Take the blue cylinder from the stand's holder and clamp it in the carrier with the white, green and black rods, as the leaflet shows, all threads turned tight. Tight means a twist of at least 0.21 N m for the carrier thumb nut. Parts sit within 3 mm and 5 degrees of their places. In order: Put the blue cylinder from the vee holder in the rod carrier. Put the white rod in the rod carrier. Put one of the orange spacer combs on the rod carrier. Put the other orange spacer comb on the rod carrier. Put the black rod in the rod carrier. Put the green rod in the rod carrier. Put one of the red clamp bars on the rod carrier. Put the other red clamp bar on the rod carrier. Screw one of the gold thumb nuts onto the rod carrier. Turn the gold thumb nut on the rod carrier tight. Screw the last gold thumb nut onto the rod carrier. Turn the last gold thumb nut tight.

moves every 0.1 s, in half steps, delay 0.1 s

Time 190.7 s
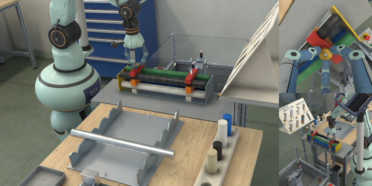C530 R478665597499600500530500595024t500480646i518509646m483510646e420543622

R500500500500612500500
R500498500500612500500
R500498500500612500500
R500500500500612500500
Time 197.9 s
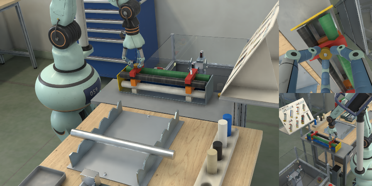C530 R478666597499600500600501503023t500480646i517510646m483510646e420543622

R500500500500610498500
R500498502500610498500
R500500502500614500500
R500500500500612500500
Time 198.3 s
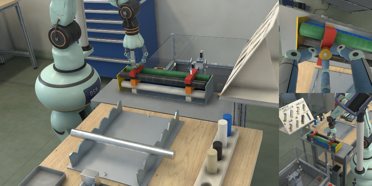C530 R478666597500600500568500427024t500480646i517510646m483510646e420543622

R500500500500612500500
R500500500500614500500
R500500500500610500500
R500500500500612498500
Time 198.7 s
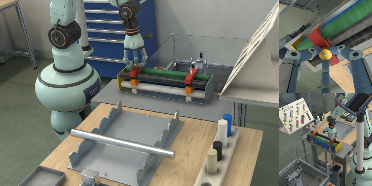C530 R478666597499600500491500400023t500480646i517510646m483510646e421543622

R500500500500614498500
R500500500500612500500
R500500500500612500500
R500500500500610500500t500508496i490495495m510493495
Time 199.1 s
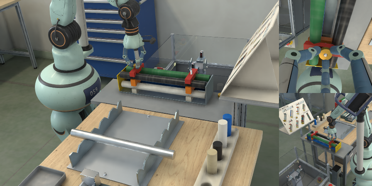C530 R478666597500600500420500440023t500480646i517510646m483510646e420543622

R500500500500612500500t500501500i499499500m501499500
R500500500500592500500t500498500i502501500m498501500
R500500500500548500500t500496500i503502500m497502500
Rt500494500i505503500m494503500
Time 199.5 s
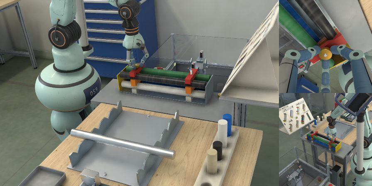C530 R478666597500600500401500513027t500479646i519510646m482511647e420543622

R500500500t500494500i505504500m494503500
hold
R500500500500480500500t500499500m498501500
R500500500500436502500
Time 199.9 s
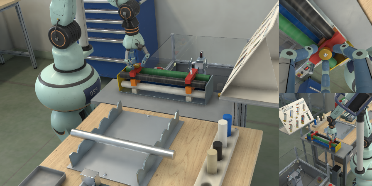C530 R478666597500600500402500519039t500472646i524514646m476514646e420543622

R500500500500402502500
R500500500500388500500
R500500500500388500500
R500500500500388500500
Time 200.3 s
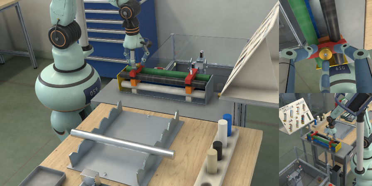C530 R478666597499600500409499458040t500472646i525514646m476514646e420543622

R500500500500388500500
R500500500500390500500
R500500500502388500500
R500500500502386500500
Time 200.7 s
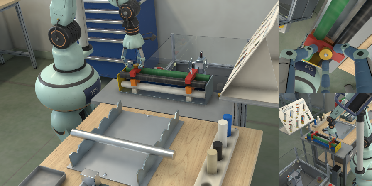C530 R478666598499600500481500402040t500472646i525514646m476514646e420543622

R500500498500390500500
R500500500500388500500
R500500500500388500500
R500500500500390502500
